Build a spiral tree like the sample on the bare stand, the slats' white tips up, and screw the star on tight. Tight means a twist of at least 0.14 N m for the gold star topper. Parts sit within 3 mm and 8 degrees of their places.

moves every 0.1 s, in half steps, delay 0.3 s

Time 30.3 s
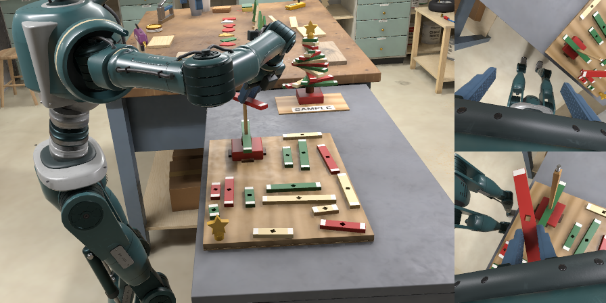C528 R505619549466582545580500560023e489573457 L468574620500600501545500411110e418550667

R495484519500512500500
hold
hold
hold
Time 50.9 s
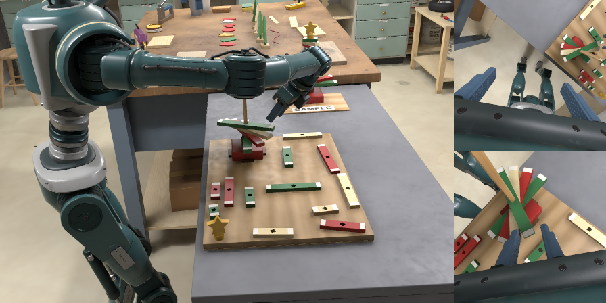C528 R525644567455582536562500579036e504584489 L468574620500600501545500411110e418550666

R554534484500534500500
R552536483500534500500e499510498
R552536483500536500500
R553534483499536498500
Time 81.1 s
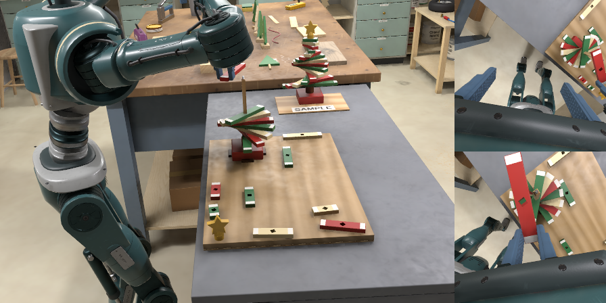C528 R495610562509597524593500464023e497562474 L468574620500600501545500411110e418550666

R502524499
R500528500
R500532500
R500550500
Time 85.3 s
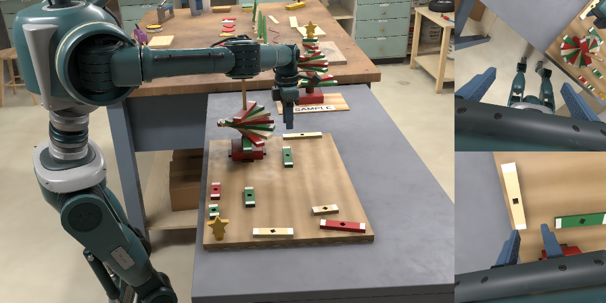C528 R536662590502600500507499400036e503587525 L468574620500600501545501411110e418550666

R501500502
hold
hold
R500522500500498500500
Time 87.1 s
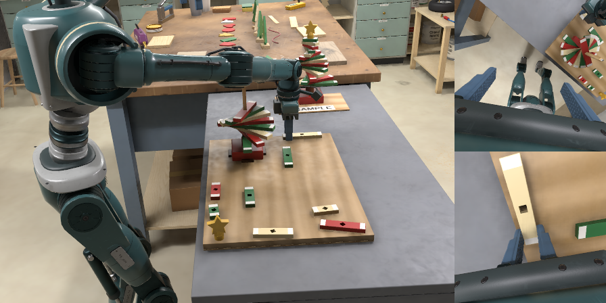C528 R536672594500600500502500400023e499594533 L469574620500600500545500411110e418551666

R490444485500464500500
R488448486501464502500
R487450484501464502500
R485450484500464500500e507466474 Le502500499
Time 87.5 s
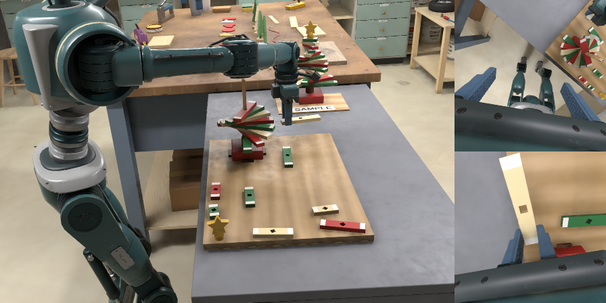C528 R535658592500600500518500402023e503586527 L468574620500600500545500411110e418551666

R484450483500464500500e505462476
R485452480498464501500e503472471
R483454479498464501500e502478469
R482456477501464502500e502476469
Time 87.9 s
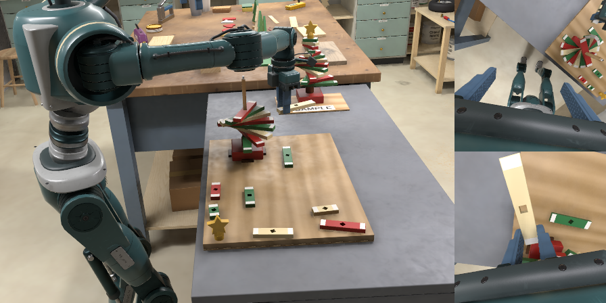C528 R532645589501600500547500412023e505577518 L469574620500600500545500411110e418551666

R479458476501462502500
R479458474500462500500
R478460472500464500500
R477460470498464501500
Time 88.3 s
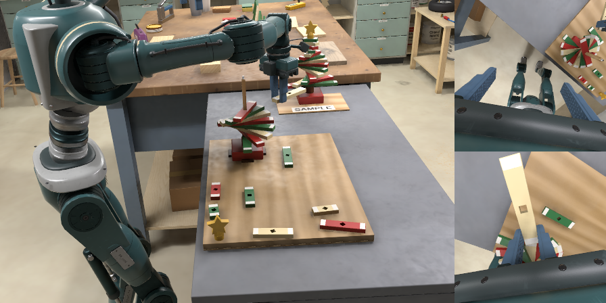C528 R529637585500600500567500426023e505573513 L468574620500600501545500411110e418551666

R475460471499464503500
R475462469501464502500
R475462469500464500500
R475462469500464500500
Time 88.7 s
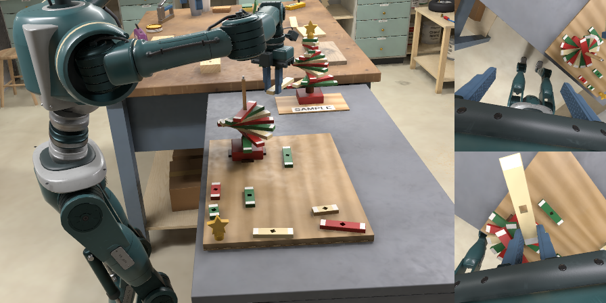C528 R524628579500600500585500447023e505568506 L468574620500600500545500411110e418551666

R475462469500464500500
R475464469499464503500
R477464470499466503500
R481470475500472500500
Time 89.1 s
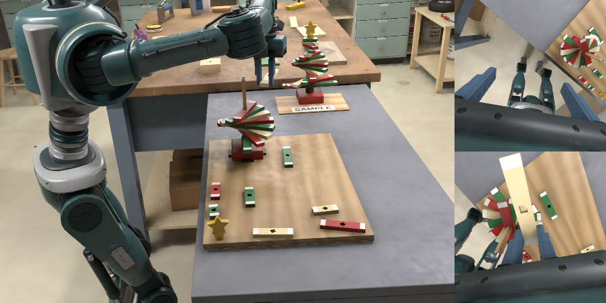C528 R518618571500600500597500476023e504565496 L468574620500600500545500411110e418551666

R486478482500480500500
R493490492500490500500
hold
hold
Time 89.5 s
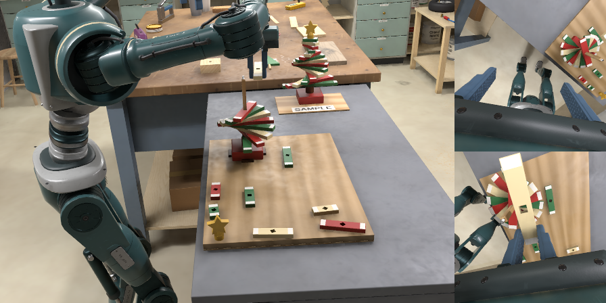C528 R513611565500600500600500499023e503563491 L468574620500600500545500411110e418551666

R481502495
R464504491
R462506492500498500500
R467510494
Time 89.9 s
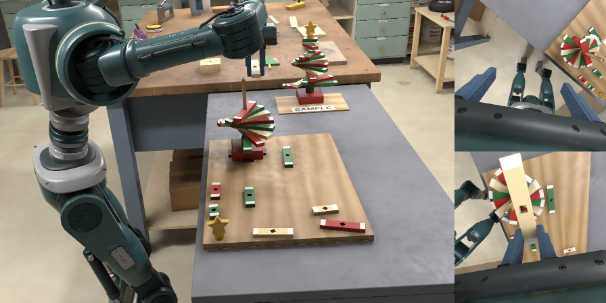C528 R512611565500600500600500501023e502563490 L469574620500600500545500411110e418551666

R481518497e499500492
R495522498
R500524500
R500528500
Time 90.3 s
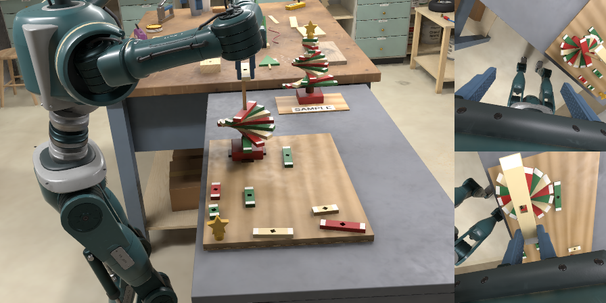C528 R505612563500600500600500502023e502563488 L468574620500600500545500411110e418551666

R500542500
R500560500
R500572500
R500576500
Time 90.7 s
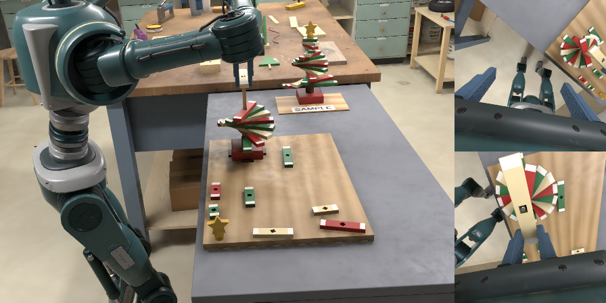C528 R504617563500600500600500502023e502564487 L468574620500600501545500411110e418551666

R500562500
R500542500
R500524500
R500510500500500500514
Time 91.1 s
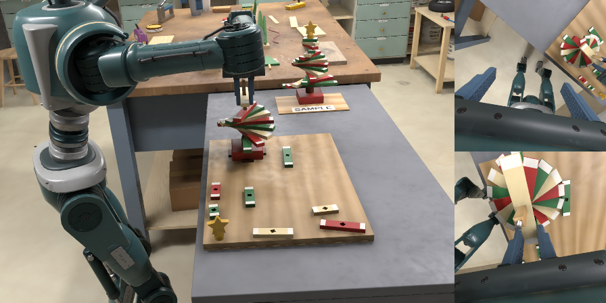C528 R504634563500600500600500502023e504572488 L468574620500600501545500411110e418551666

R501500502500500500513
hold
R500498500
hold
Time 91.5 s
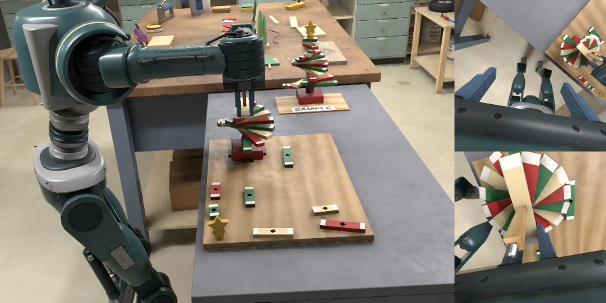C528 R504638563500600500600500502024e504574488 L468574620500600501545500411110e418551666

hold
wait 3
R504476498
R510454494503502501500e495478487
R533454474511502500500e486482454
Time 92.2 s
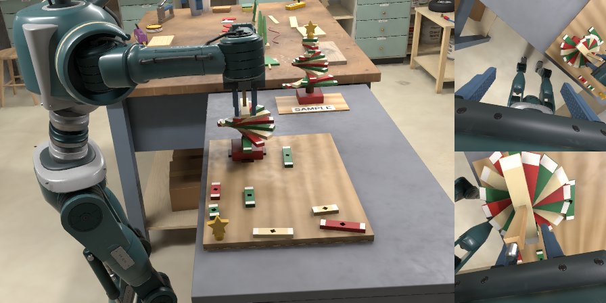C528 R504638563500600500600500502036e504574488 L468574620500600501545500411110e418551666

R557472455520502501500e477500427
R574498448528502499500
R579522455532502500500
R571548473535502501500
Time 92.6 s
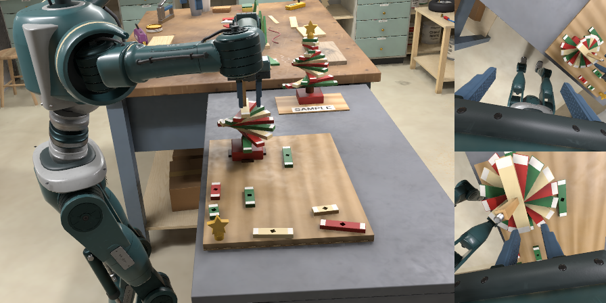C528 R511629558500600507600500501036e501571479 L468574620500600500545500411110e418551666

R562570494535502501500
R548586511534504499500
R534592525532504498500
R521594535530502499500
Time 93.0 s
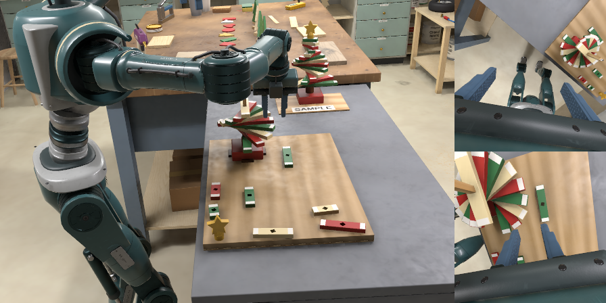C528 R527639552499595532600501500036e495579466 L468574620500600500545500411110e418551666

R514592540525502498500
R509576533521502498500e506536519
R504554526514502498500
R502528514
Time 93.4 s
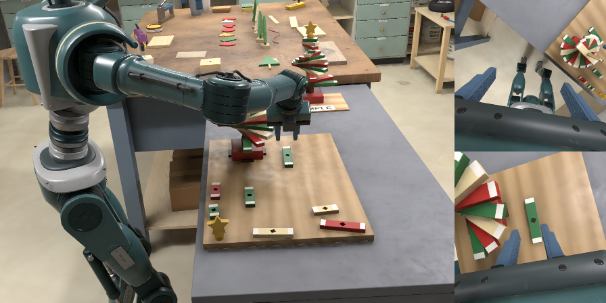C528 R532656557500587550600500499036e495587466 L468574620500600501545500411110e418551666

R499508507503500501500
hold
hold
hold
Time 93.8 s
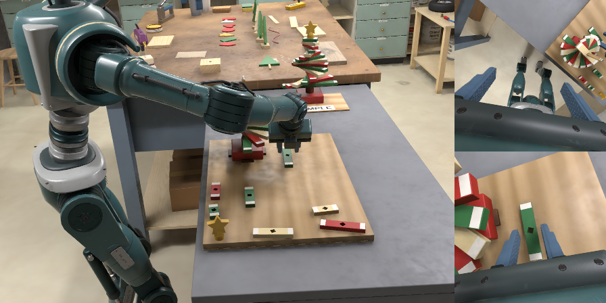C528 R533666561502582557600500497036e496593469 L468574620500600501545500411110e418551666

hold
hold
R501498502
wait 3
R497518499
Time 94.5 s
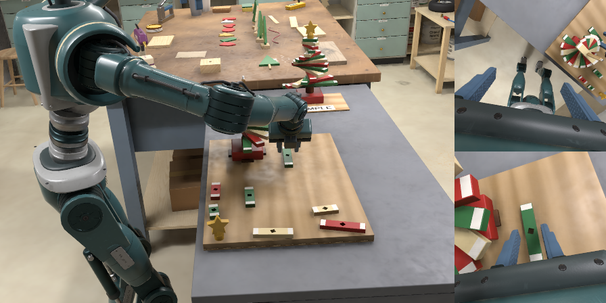C528 R533666561501582557600500498036e496593470 L468574620500600501545500411110e418551666

R497534499
R497530499
R500514500500500500480
R500504500
R500502500
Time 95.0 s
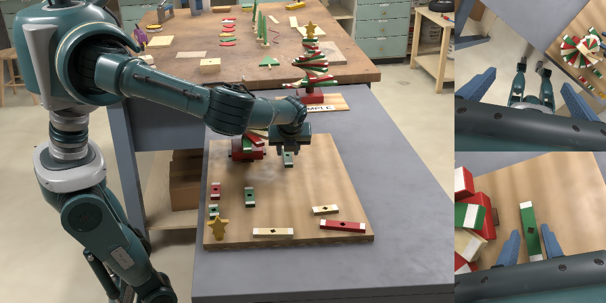C528 R533670561501582557600500498036e496596470 L468574620500600501545500411110e418551666

R500502500
hold
hold
R500502500500500500490
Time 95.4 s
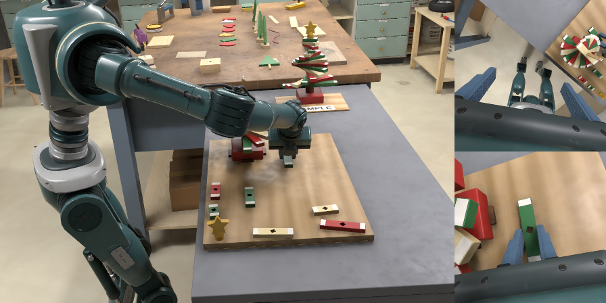C528 R533671561501582557600500498024e496596471 L468574620500600501545500411110e418551666

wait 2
R500478500
R502450504
R510422513500494500500
R515408522500486500500
R515400526500480500500
R507400527500478500500
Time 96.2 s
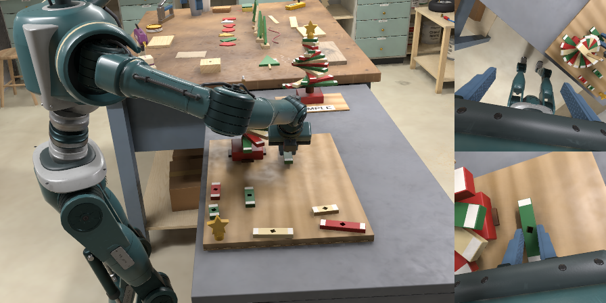C528 R533666561501582557600500498023e496594470 L469574620500600501545500411110e418551666

R491396525500478500500e510464515
R474396521500476500500e510458513
R458400515501476502500
R447408508501478502500
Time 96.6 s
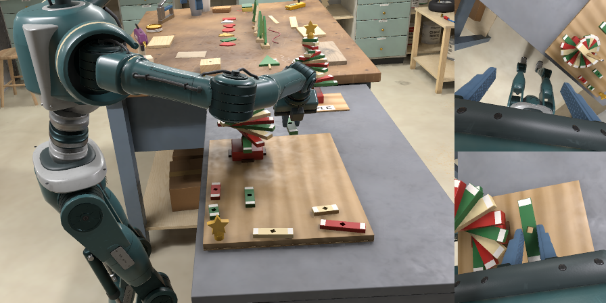C528 R535643567493582557599500512023e499586473 L469574620500600501545500411110e418551666

R439412503500478500500
R435420500500478500500
R444436499501484502500
R458456498501488502500
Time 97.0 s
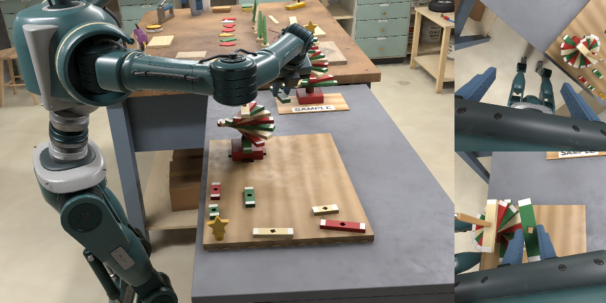C528 R527624570484582555596500527023e499580474 L469574620500600501545500411110e418551666

R478478498
R493494499500498500500
hold
hold
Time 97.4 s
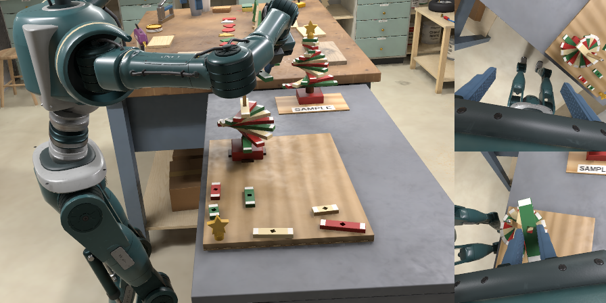C528 R516610570478582553592500539023e498576472 L468574620500600501545500411110e418551666

R481502508
R464502512
R456504514
R457506511
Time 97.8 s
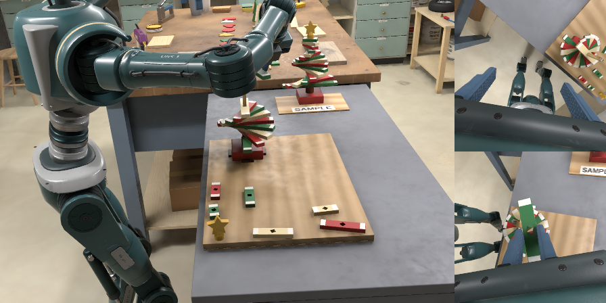C528 R514609570477582553592500540023e498575472 L468574620500600501545500411110e418551666

R473514507
R491520504
R500524500
R500526500e499502498
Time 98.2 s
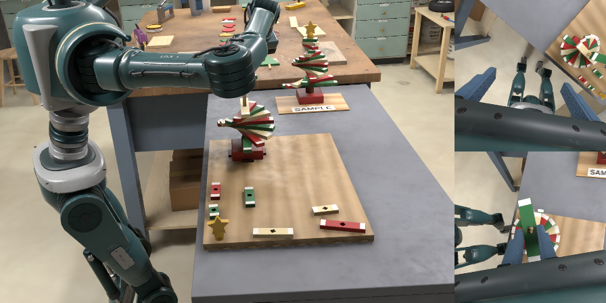C528 R505610572477582553592500540023e498576471 L468574620500600501545500411110e418551666

R500534500
R501548502
R500564500
R500572500
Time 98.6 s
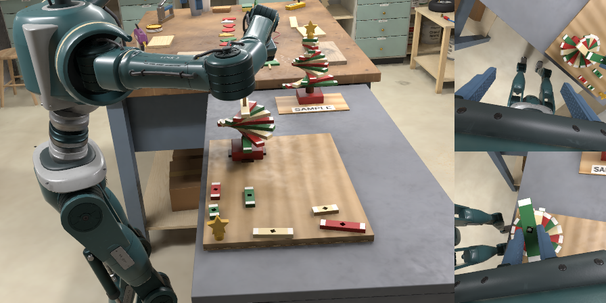C528 R505616573477582553592500540023e498577471 L468574620500600501545500411110e418550666

R500562500
R502542499
R500522500
R501510502500500500515
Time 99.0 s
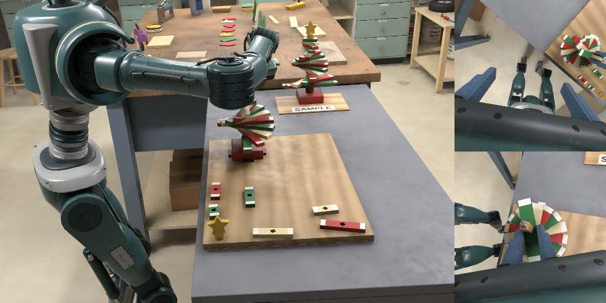C528 R505629572477582553592500540023e498581471 L468574620500600501545500411110e418551666

R501504502500500500513
R500500500
hold
R500498500
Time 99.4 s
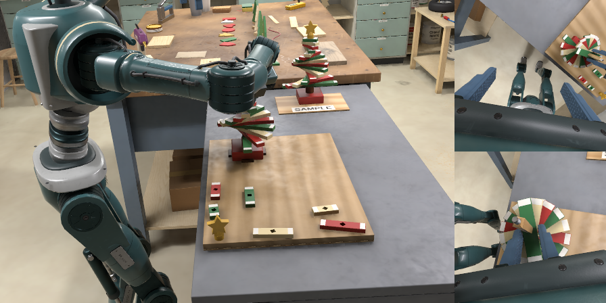C528 R505633573477582553592500540036e498584471 L468574620500600501545500411110e418551666

hold
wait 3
R506480487
R514464471497496499500
R525476445494488496500
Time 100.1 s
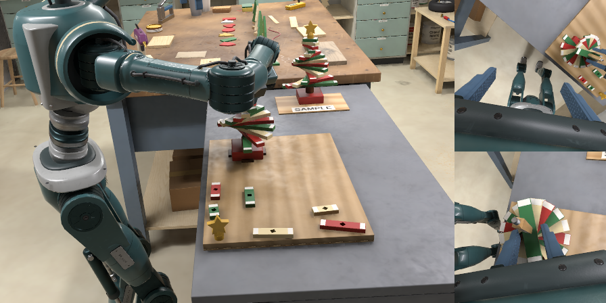C528 R505633573477582553592500540036e498583471 L468574620500600501545500411110e418551666

R538502424490482496500
R544526411487478494500e485496474
R546538410486474493500e487498479
R546542410485474491500e488502481
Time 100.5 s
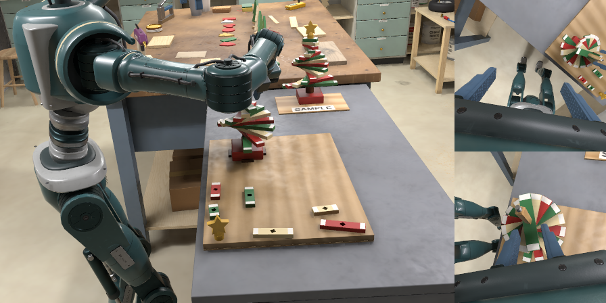C528 R508628566476583550590499544036e496582467 L468574620500600500545500411110e418551666

R547542409485474489500e490506485
R549542409487474488500e490504485
R547540409487474488500
R547540409488474487500
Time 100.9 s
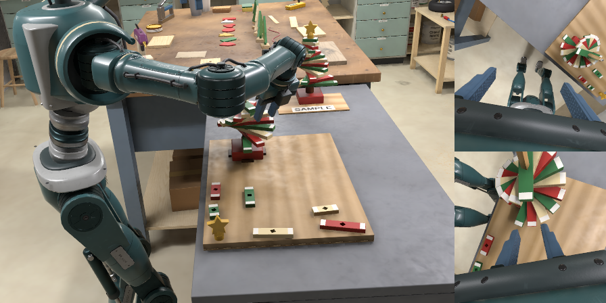C528 R519637544473590535579500561036e493582461 L468574620500600500545500411110e418551666

R548542411488474487500
R550542411488474486500
R550540411490474485500
R550540411491476484500
